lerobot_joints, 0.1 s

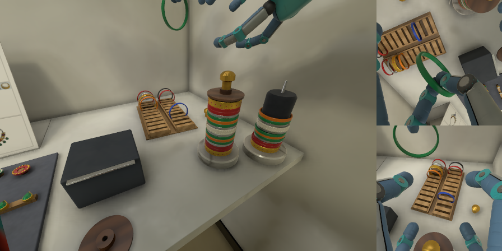R joints 72 19 -54 95 66 -43 146, 454 171 1084, 20 89 -42, 58 -45 -68, 78, tips 0 -45 123, 46 0 123, 0 46 123, -46 0 123. L joints 94 69 -65 100 -72 103 -46, 448 282 1133, 0 0 -100, -16 -99 0, 0, tips 0 4 123, 79 0 120, 0 -3 123, -82 0 119. Torso joints 449. Base. Head 34 31. Camera 151 50 1064, 70 48 -52, 56 -83 0
{"right_j1.pos": 71.9, "right_j2.pos": 18.7, "right_j3.pos": -53.5, "right_j4.pos": 95.1, "right_j5.pos": 65.6, "right_j6.pos": -43.4, "right_j7.pos": 145.6, "right_grip.pos": 62, "right_thumb_x.pos": 0.0, "right_thumb_y.pos": -45.5, "right_thumb_z.pos": 122.9, "right_index_x.pos": 45.9, "right_index_y.pos": 0.0, "right_index_z.pos": 123.3, "right_middle_x.pos": 0.0, "right_middle_y.pos": 45.8, "right_middle_z.pos": 123.0, "right_ring_x.pos": -45.9, "right_ring_y.pos": 0.0, "right_ring_z.pos": 123.2, "left_j1.pos": 93.8, "left_j2.pos": 69.5, "left_j3.pos": -65.2, "left_j4.pos": 99.5, "left_j5.pos": -72.3, "left_j6.pos": 102.7, "left_j7.pos": -46.0, "left_grip.pos": 0, "left_thumb_x.pos": 0.0, "left_thumb_y.pos": 4.4, "left_thumb_z.pos": 123.3, "left_index_x.pos": 78.9, "left_index_y.pos": 0.0, "left_index_z.pos": 119.9, "left_middle_x.pos": 0.0, "left_middle_y.pos": -3.5, "left_middle_z.pos": 123.1, "left_ring_x.pos": -81.9, "left_ring_y.pos": 0.0, "left_ring_z.pos": 118.9, "t1.pos": 448.6, "forward.pos": 0.0, "left.pos": 0.0, "turn_left.pos": 0.0, "pan.pos": 34.3, "tilt.pos": 31.5}

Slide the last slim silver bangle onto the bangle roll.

{"right_j1.pos": 67.9, "right_j2.pos": 16.4, "right_j3.pos": -53.0, "right_j4.pos": 94.6, "right_j5.pos": 63.7, "right_j6.pos": -34.5, "right_j7.pos": 141.0, "right_grip.pos": 62, "right_thumb_x.pos": 0.0, "right_thumb_y.pos": -45.5, "right_thumb_z.pos": 123.0, "right_index_x.pos": 46.2, "right_index_y.pos": 0.0, "right_index_z.pos": 123.4, "right_middle_x.pos": 0.0, "right_middle_y.pos": 46.1, "right_middle_z.pos": 123.0, "right_ring_x.pos": -46.2, "right_ring_y.pos": 0.0, "right_ring_z.pos": 123.2, "left_j1.pos": 93.8, "left_j2.pos": 69.5, "left_j3.pos": -65.1, "left_j4.pos": 99.5, "left_j5.pos": -72.2, "left_j6.pos": 102.8, "left_j7.pos": -46.1, "left_grip.pos": 0, "left_thumb_x.pos": 0.0, "left_thumb_y.pos": -2.4, "left_thumb_z.pos": 119.4, "left_index_x.pos": 78.9, "left_index_y.pos": 0.0, "left_index_z.pos": 119.9, "left_middle_x.pos": 0.0, "left_middle_y.pos": 5.8, "left_middle_z.pos": 117.5, "left_ring_x.pos": -80.0, "left_ring_y.pos": 0.0, "left_ring_z.pos": 119.5, "t1.pos": 448.2, "forward.pos": 0.0, "left.pos": 0.0, "turn_left.pos": 0.0, "pan.pos": 34.3, "tilt.pos": 31.5}
